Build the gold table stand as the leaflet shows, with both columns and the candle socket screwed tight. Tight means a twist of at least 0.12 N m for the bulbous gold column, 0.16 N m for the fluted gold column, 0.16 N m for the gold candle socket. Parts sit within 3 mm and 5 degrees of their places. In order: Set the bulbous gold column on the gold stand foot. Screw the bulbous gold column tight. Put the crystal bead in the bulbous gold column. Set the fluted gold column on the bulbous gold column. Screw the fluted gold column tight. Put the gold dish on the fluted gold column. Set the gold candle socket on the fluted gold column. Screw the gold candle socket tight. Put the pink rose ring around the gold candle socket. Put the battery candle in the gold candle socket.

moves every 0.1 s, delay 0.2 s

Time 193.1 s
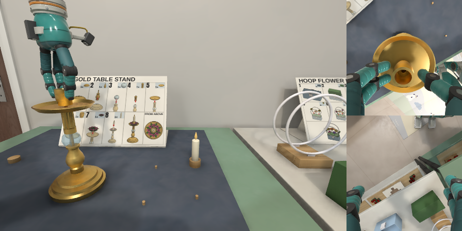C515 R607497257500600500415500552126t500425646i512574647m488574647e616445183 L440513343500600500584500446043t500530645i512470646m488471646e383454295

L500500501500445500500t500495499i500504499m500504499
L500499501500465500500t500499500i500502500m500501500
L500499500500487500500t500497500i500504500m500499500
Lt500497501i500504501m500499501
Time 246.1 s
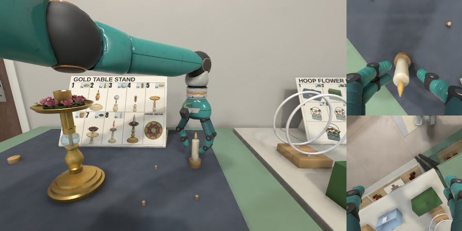C515 R606492256503600503415501552126t500425646i512574647m488574647e615444181 L517558367500600500418500557040t500529645i512472647m488472647e462491317

L500502500500501500500t500496500i500503500m500503500
Lt500499500i500502500m500502500
L500500500500500500500t500493500i500507500m500508500
Lt500496499i500503499m500503499
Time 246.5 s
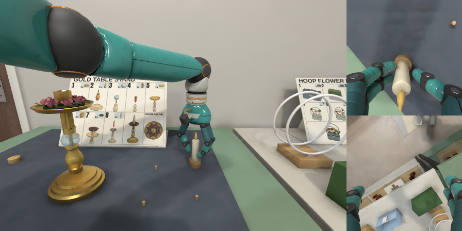C515 R606492256503600503415501552126t500425646i512574647m488574647e615444181 L517561367500600500418500557027t500522645i512478646m488478647e463493317

Lt500488496i500509497m500509497
Lt500496500i500504500m500505500
Lt500501501i500499501m500502501
Lt500498500i500502500m500501500
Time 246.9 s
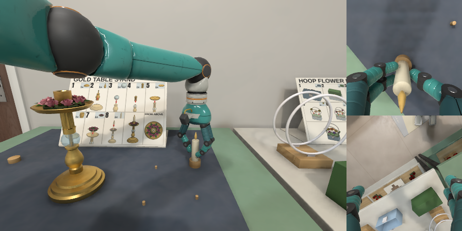C515 R606492256503600503415501552126t500425646i512574647m488574647e615444181 L517561367500600500418500557015t500516643i512483645m488484645e463493317

Lt500488495i500508497m500507497
L500499500t500486494i500510496m500509496
L500495500t500489495m500508497
L500489500t500487495i500512496m500511496
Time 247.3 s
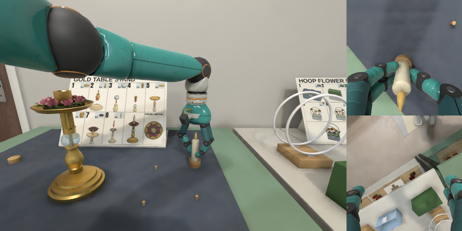C515 R606492256502600503415501552126t500425646i512574647m488574647e615444181 L517560367500600500418500557013t500515644i512484646m488485646e463493317

L500480499
L499472498500499500500
L493466495t500486494i500512496m500511496e482481508
L484464493500498500500
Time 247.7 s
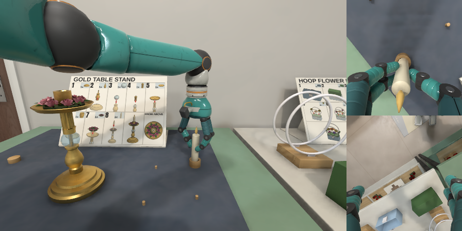C515 R606492256502600503415501552126t500425646i512574647m488574647e615444181 L517556367500600500418500557012t500514644i512484646m488486646e461491318

L472464491500497500500t500484493i500513495m500512495
L462466489499496500500t500482491i500515494m500514494
L456466488499495500500i500516494m500515494
L455466487499494500500
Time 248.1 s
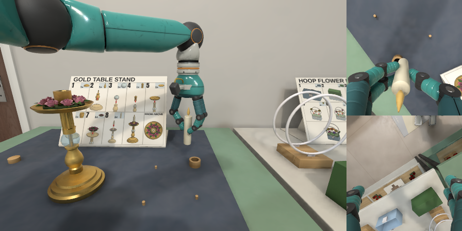C515 R606492256502600503415500552126t500425646i512574647m488574647e615444181 L511541364500600501416500555012t500514644i512484646m488486646e449483321

L454466487499494500500
L452466488499494500500
L451466488499494500500
L451466486499494500500e455478486
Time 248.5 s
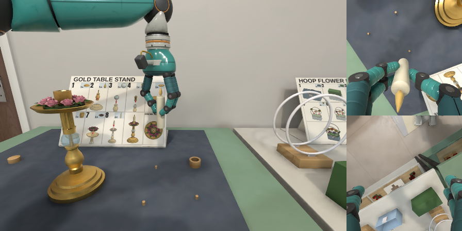C515 R606492256502600503415500552126t500425646i512574647m488574647e615444181 L489524358500600501412500547011t500514644i512485646m488486646e427477321

L452465486499494500500
L452465486499494501500
L454465486499495501500
L454465486499494500500
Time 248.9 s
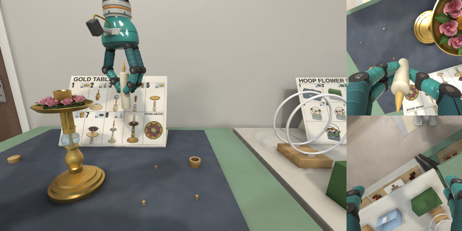C515 R606491256502600503415500552126t500425646i512574647m488574647e615444181 L471511353501600501408500540011t500514644i512485646m488486646e408468315

L454467486499494500500
L455471487500494500500
L464482489500495500500
L475494492499496500500
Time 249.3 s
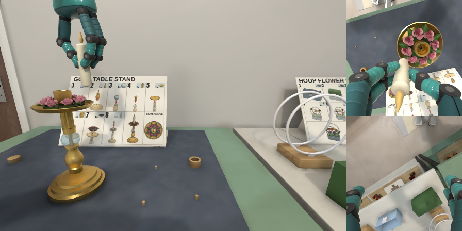C515 R606491256502600503415500552126t500425646i512574647m488574647e615444181 L451497347500600500405500532011t500514644i512485646m488486646e392460305

L487505496499497501500
L495511499
L499511500
L499507500
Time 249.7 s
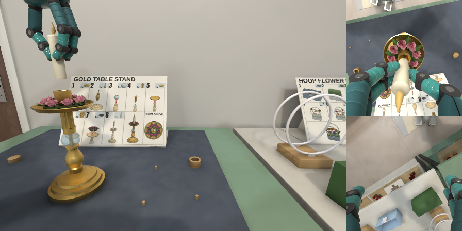C515 R606491256502600503415500552126t500425646i512574647m488574647e615444181 L439494343500600500403500525011t500514644i512485646m488486646e384455297

L499503500
hold
hold
L500502500500500499500
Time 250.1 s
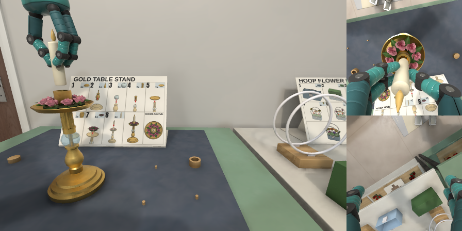C515 R606491256503600503415501552126t500425646i512574647m488574647e615444181 L439496343500600500403500525011t500514644i512485646m488486646e384456296

L499505501499500498500
L499507501499500498500
L500508500499500498500
L500507500
L500505500
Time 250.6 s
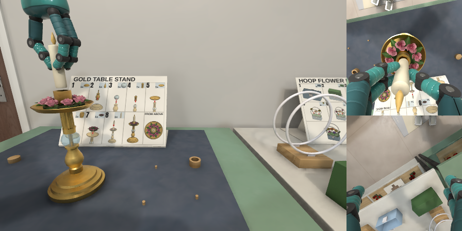C515 R606491256503600503415501552126t500425646i512574647m488574647e615444181 L439498343502600499403502525011t500514644i512485646m488486646e383456296

hold
hold
hold
L500503500
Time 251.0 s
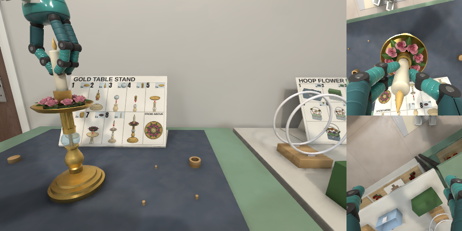C515 R606491256503600503415501552126t500425646i512574647m488574647e615444181 L439500343503600499403503525011t500514644i512485646m488486646e382456295

L499507500
L500510500
L501510500t500484493i500515494m500514495
L501508499t500486494i500513495m500512496
L500505499t500490496i500509497m500509497
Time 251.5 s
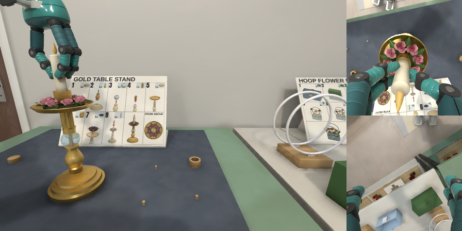C515 R606491256503600503415501552126t500425646i512574647m488574647e615444181 L439503343503600499403503525011t500514644i512485646m488486646e382456295

Lt500496499i500503499m500503499
Lt500501500i500499500m500499500
Lt500502500i500498500m500498500
Lt500503500i500497500m500497500
